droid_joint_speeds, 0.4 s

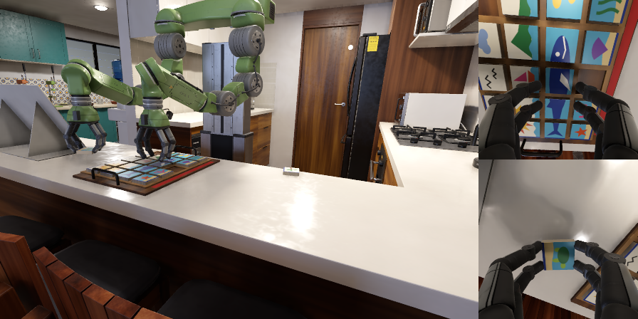R joints 0 1 58 52 124 143 3, 547 -202 1013, 0 0 -100, -51 86 0, 46, tips 19 -31 146, 18 32 147, -18 32 146, -18 -31 146. L joints -16 -4 56 62 117 152 45, 502 77 1014, 0 0 -100, -4 100 0, 52, tips 18 34 146, 18 -34 146, -18 -34 146, -18 34 147. Torso joints 830. Base. Camera 1120 675 1225, -87 -42 -26, -44 90 2

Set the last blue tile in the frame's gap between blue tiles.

[-0.43, -0.13, 0.20, -0.11, 0.08, -0.11, -0.98, 0.75, 0.000, 0.000, 0.000, 0.000, 0.000, 0.000, 0.000, 0.000, 0.000, 0.000, 0.000, 0.000, 0.58, -0.31, 0.21, 0.12, 0.02, 0.01, -0.47, 0.58, 0.000, 0.003, 0.000, 0.000, 0.000, 0.000, 0.000, 0.000, 0.000, 0.000, 0.000, 0.000, 0.000, 0.000, 0.000, 0.000]
